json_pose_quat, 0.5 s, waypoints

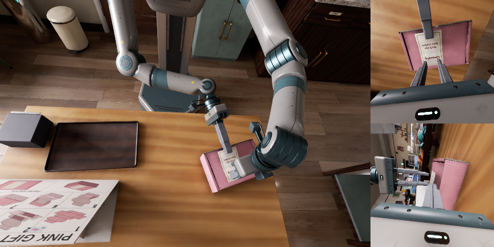R 714 292 889, 89 40 -21, -19 -9 -98, 0. L 798 325 903, 5 2 -100, -41 91 0, 34. Base. Camera 919 86 1482, -44 5 -90, -10 99 11
{"right": {"position": [0.714, 0.292, 0.889], "rotation": [0.526, -0.654, 0.423, -0.341], "gripper": 0.000}, "left": {"position": [0.798, 0.325, 0.903], "rotation": [0.026, -0.207, 0.978, 0.005], "gripper": 0.034}, "base": [0.000, 0.000, 0.000]}

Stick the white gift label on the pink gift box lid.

{"right": {"position": [0.713, 0.292, 0.890], "rotation": [0.531, -0.650, 0.420, -0.346], "gripper": 0.004}, "left": {"position": [0.798, 0.325, 0.897], "rotation": [0.030, -0.207, 0.978, 0.006]}}
